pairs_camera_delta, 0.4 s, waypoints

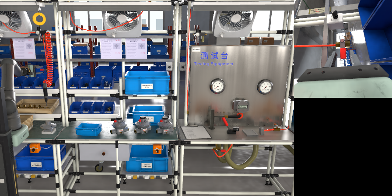R -1013 -272 2808, 67 -19 72, 0 97 25, 44. Base. Camera 1676, 0 -97 -25

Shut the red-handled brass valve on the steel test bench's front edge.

position x=-5 y=+3 z=-9 rotation rx=+0.0 ry=+0.7 rz=-0.9 grip=-1 | base forward=+0 left=+0 turn_left=+0.0
